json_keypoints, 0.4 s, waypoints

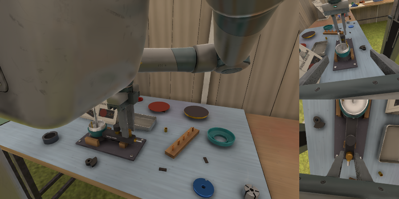R 309 38 81, 0 -2 -100, 100 -4 0, 32. L 272 307 129, 0 -91 -41, -100 0 0, 128. Base. Camera -105 -228 431, 83 36 -42, 38 -92 -2
{"right": {"points": [308.9, 40.9, 200.7, 283.1, 39.6, 80.7, 335.0, 37.3, 80.8]}, "left": {"points": [272.1, 416.9, 177.8, 198.1, 307.3, 129.0, 346.1, 307.2, 129.2]}, "base": [0.0, 0.0, 0.000]}

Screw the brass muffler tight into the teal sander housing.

{"right": {"points": [309.0, 40.6, 201.0, 287.5, 24.6, 81.2, 331.1, 52.7, 80.9]}, "left": {"points": [272.1, 416.9, 178.0, 198.1, 307.3, 129.1, 346.1, 307.2, 129.3]}, "base": [0.1, 0.2, 0.000]}
